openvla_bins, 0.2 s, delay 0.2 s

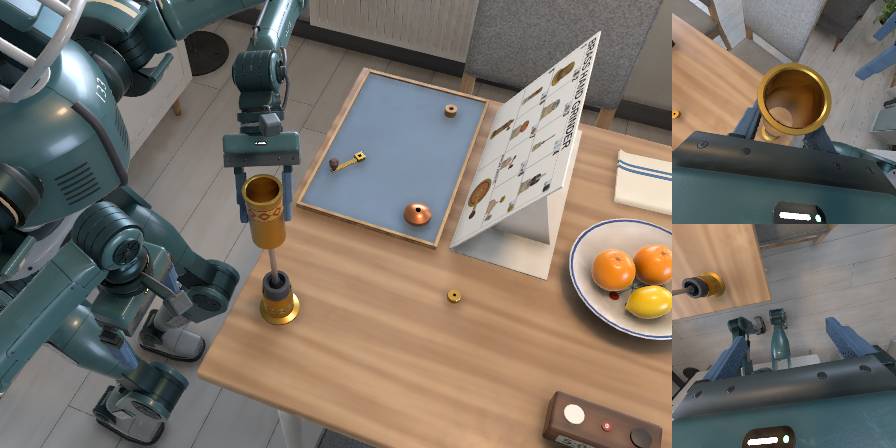R -256 136 920, 0 59 81, -33 76 -56, 110. L -106 -16 1006, 4 99 15, -100 4 -2, 54. Base. Camera 1843, 0 -59 -81

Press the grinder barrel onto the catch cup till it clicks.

128 128 128 128 128 128 255 129 144 150 128 128 128 98 128 128 128
